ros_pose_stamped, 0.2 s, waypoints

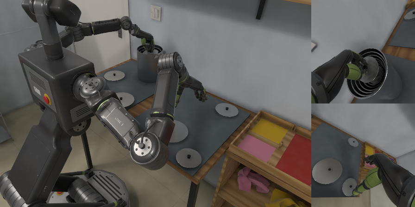R 311 -428 1070, 0 0 -100, 96 -29 0, 96, tips 15 -12 123, 21 106 124, 4 106 125, -13 107 122, -28 104 102. L 680 127 1001, 15 -8 -98, -83 53 -17, 0, tips 15 -41 124, 26 -63 127, 5 -47 122, -10 -43 56, -22 -41 51. Base. Camera -350 -840 1611, 61 53 -59, 67 -74 2
right_pose: {position: {x: 0.3111, y: -0.4279, z: 1.0702}, orientation: {x: -0.805, y: -0.594, z: -0.001, w: 0.002}}
right_gripper: {position: 0.0960}
right_thumb: {thumb_x: 0.0150, thumb_y: -0.0120, thumb_z: 0.1231}
right_index: {index_x: 0.0211, index_y: 0.1056, index_z: 0.1242}
right_middle: {middle_x: 0.0040, middle_y: 0.1062, middle_z: 0.1253}
right_ring: {ring_x: -0.0125, ring_y: 0.1067, ring_z: 0.1216}
right_little: {little_x: -0.0281, little_y: 0.1044, little_z: 0.1022}
left_pose: {position: {x: 0.6803, y: 0.1267, z: 1.0013}, orientation: {x: -0.479, y: 0.874, z: -0.073, w: 0.047}}
left_gripper: {position: 0.0000}
left_thumb: {thumb_x: 0.0152, thumb_y: -0.0407, thumb_z: 0.1235}
left_index: {index_x: 0.0260, index_y: -0.0631, index_z: 0.1266}
left_middle: {middle_x: 0.0055, middle_y: -0.0469, middle_z: 0.1223}
left_ring: {ring_x: -0.0100, ring_y: -0.0432, ring_z: 0.0557}
left_little: {little_x: -0.0218, little_y: -0.0415, little_z: 0.0508}
base: {forward: 0.0000, left: 0.0000, turn_left: 0.000}

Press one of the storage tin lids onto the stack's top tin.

right_pose: {position: {x: 0.3116, y: -0.4280, z: 1.0699}, orientation: {x: -0.804, y: -0.594, z: -0.001, w: 0.002}}
left_pose: {position: {x: 0.6811, y: 0.1243, z: 0.9800}, orientation: {x: -0.479, y: 0.874, z: -0.073, w: 0.046}}
left_thumb: {thumb_x: 0.0161, thumb_y: -0.0510, thumb_z: 0.1199}
left_index: {index_x: 0.0231, index_y: -0.0521, index_z: 0.1233}
left_middle: {middle_x: 0.0055, middle_y: -0.0454, middle_z: 0.1227}
left_ring: {ring_x: -0.0101, ring_y: -0.0434, ring_z: 0.0556}
left_little: {little_x: -0.0214, little_y: -0.0415, little_z: 0.0507}
